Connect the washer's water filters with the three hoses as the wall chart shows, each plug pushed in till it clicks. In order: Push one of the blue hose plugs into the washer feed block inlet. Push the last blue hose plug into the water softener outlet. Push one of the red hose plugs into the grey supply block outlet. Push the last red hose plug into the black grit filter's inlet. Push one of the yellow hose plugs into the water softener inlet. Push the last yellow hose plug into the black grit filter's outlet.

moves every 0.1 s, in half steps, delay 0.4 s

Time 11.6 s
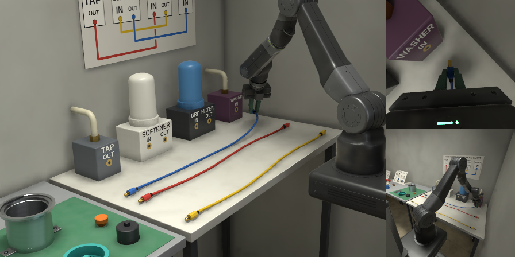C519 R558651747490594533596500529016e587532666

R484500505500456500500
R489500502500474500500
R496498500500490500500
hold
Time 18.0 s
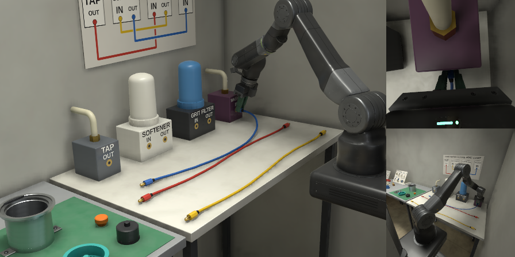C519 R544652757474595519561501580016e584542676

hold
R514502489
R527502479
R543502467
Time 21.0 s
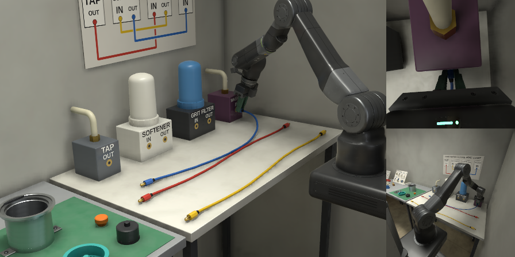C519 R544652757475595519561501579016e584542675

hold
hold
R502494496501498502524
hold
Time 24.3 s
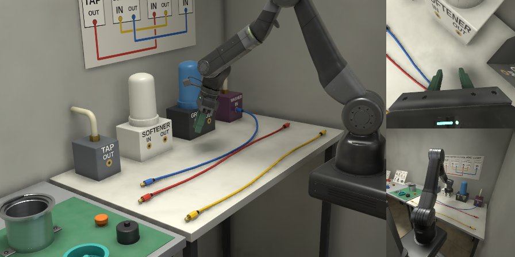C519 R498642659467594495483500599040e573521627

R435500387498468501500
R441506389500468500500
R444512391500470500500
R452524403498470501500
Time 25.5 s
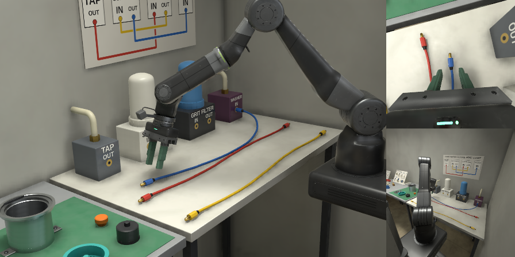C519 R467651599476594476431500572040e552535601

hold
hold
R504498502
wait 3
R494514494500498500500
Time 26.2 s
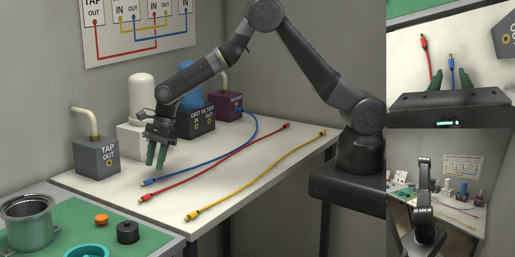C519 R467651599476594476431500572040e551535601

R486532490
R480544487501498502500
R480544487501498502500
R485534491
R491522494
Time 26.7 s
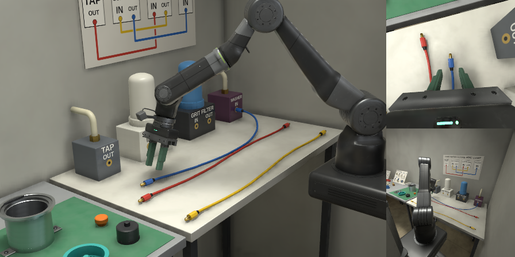C519 R466652599476594476430500572040e551536601

hold
hold
R503498501500500500460
hold
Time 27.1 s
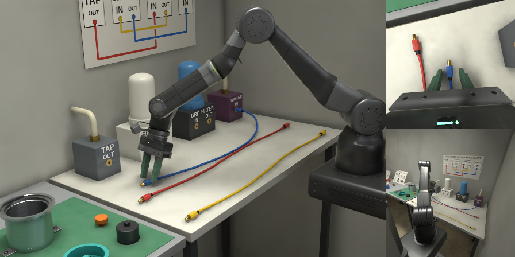C519 R462661596476594476429500571040e544543599

hold
hold
hold
hold
hold
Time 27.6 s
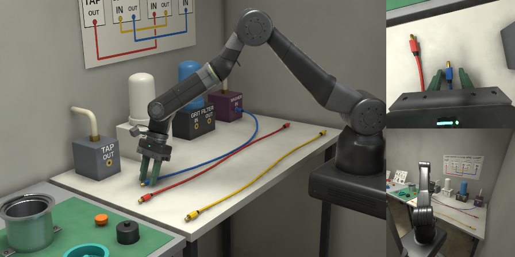C519 R461662596476594476429500571040e544544599

hold
R502494499
R503478501
R503458501
R504440500
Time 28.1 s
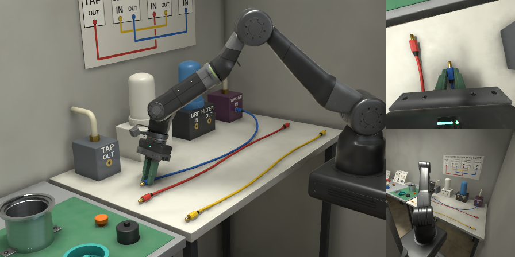C519 R461662596476594476429500571016e544544599

R504436500
R504456500
hold
hold
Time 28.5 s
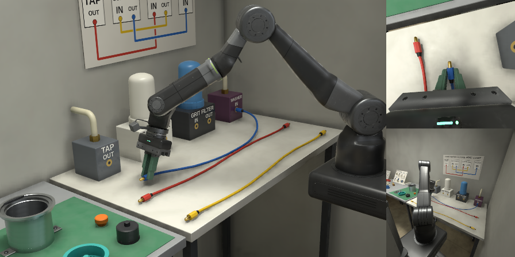C519 R461657596476594476430500571016e545542599

hold
R509494511500510500500
R515492524500524500500
R526488545498538501500
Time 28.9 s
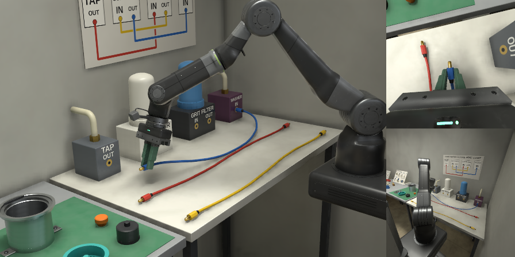C519 R461650596476594476429500571016e549537600

R535488565500548500500
R541490578501552502500
R542496580500552500500
R542500580500552500500
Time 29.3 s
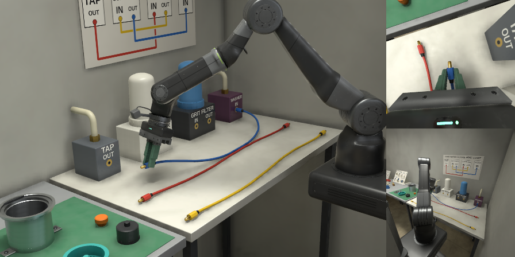C519 R463649599473594479438500579016e551536600

R543502581502554499500
R547504579502554499500
R546504578500554500500
R542504580500554500500
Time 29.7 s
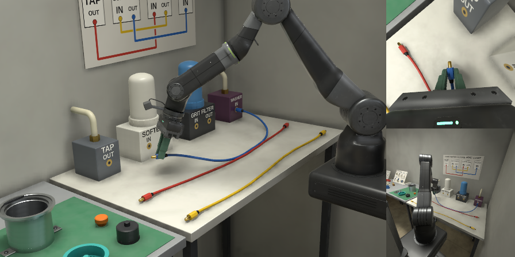C519 R471648616467594490472501596016e557530605

R536506581502554499500
R526508585502554499500
R516510587501552502500
R501508577501546502500
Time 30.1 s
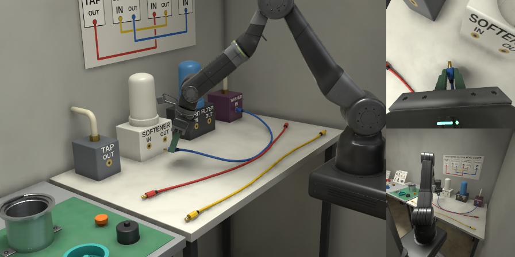C519 R480649633466594503511501599016e560527609

R487506562500540500500
R482502539500524500500
R486502523
R494498509501502502500
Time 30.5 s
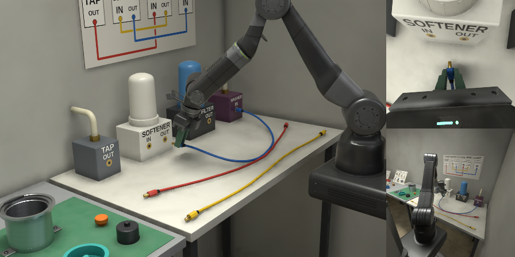C519 R484651651470594516548500588016e560528615

hold
R503498498
hold
hold
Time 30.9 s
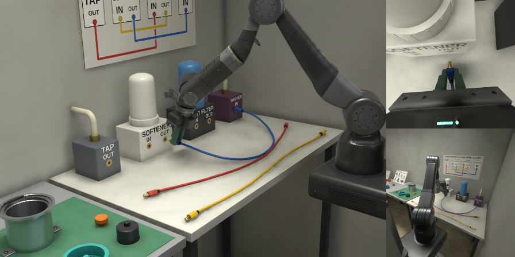C519 R480652658473594520560500580016e556532619

hold
R493496511
R483494522
R481494523499500498500
R484496517
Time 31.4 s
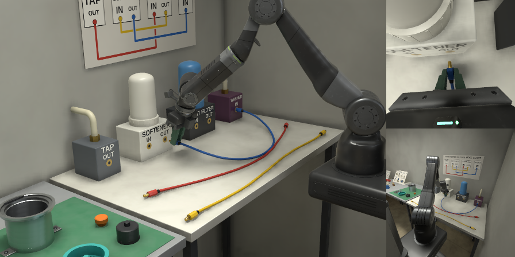C519 R480652658472594521561500580016e556532619

R491502508
R494506506
R494500509
R487496513
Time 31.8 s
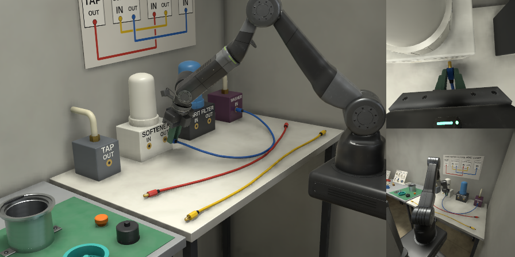C519 R477651662473594520560500580016e554534621

R478496518
R478496521501500502500
R481496519
R488496512
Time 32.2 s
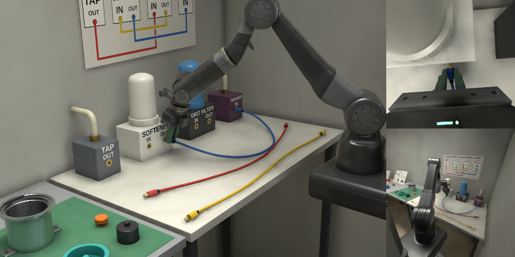C519 R475652663473594520560500580016e553535622

R496496505
R503496498
R507494496
hold
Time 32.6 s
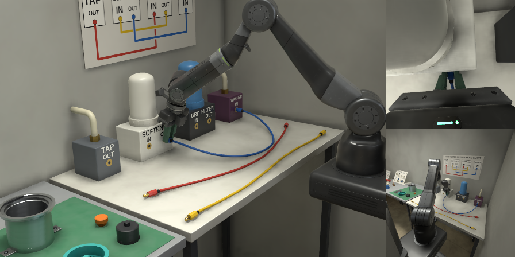C519 R473652665475595519561500580016e551537623

R506494499
hold
R506494499500500500523
hold
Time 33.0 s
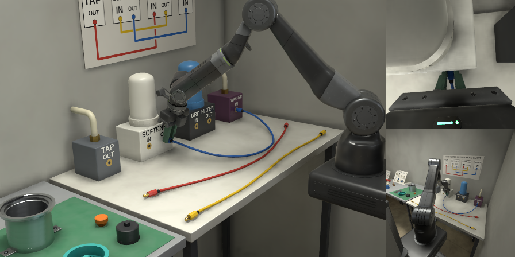C519 R473652665473594520561500580016e552536622

hold
hold
hold
hold
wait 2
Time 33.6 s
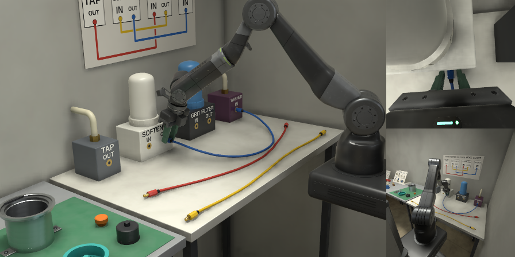C519 R473652665473594520561500580039e552536622

R510484494
R517470485
R521452459501498502500
R521448431500492500500
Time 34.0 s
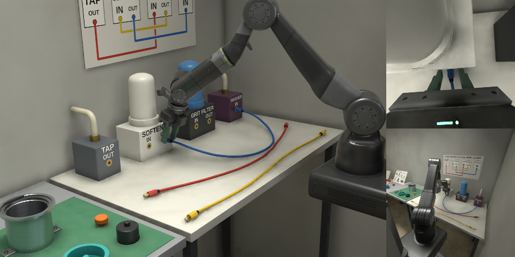C519 R473652664473594520560500580039e552536622

R511458404500476500500
R501478387500460500500
R492492376500450500500
R487500372500446500500
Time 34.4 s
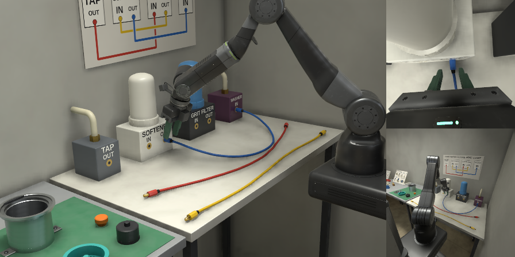C519 R476645658472594520559500580039e556531619

R488502374499444498500
R489500375497444499500
R489498375498444501500
R489500375498444501500
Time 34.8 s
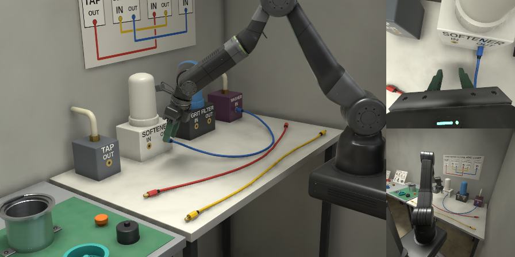C519 R476640634467594512533500594039e562525609

R491510379500444500500
R494520384500444500500
R496530399498444501500
R497534419497448499500
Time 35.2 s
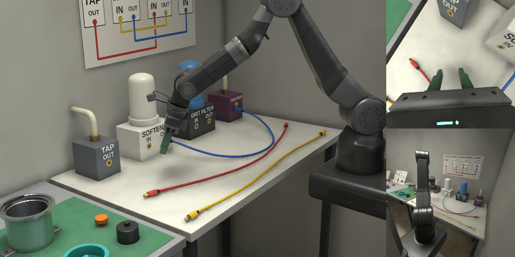C519 R473641607466594498492500600039e563525600

R498530447497462499500
R498522471500478500500
R500510488500490500500
hold
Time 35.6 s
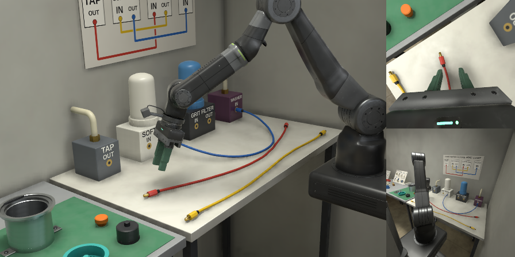C519 R472646584470594484453499588039e560528592

hold
hold
R498518497
R491536494500498500500
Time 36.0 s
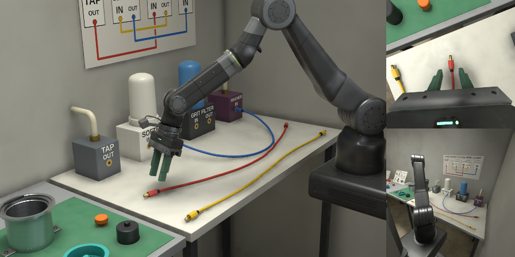C519 R471650578473594480440500580039e556532589

R485546491
R484544489499498503500
R489536493
R493522497
R500510500500500500500
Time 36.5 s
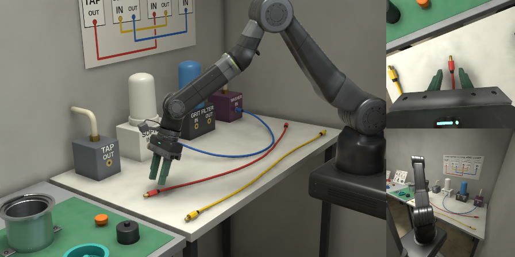C519 R470654577473594480440500580039e553535588

hold
hold
R502496499500500500461
hold
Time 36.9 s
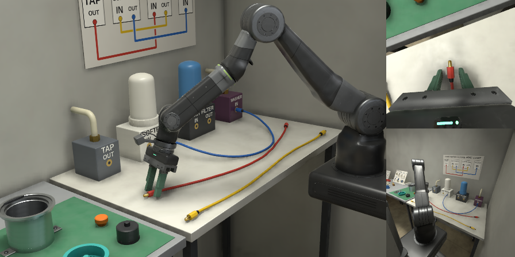C519 R467662576472594479439500579039e548540587

hold
hold
hold
hold
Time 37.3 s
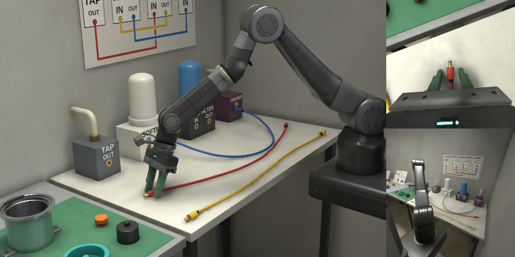C519 R467663575473594479439500579039e548541587

hold
hold
R501486502
R502466503
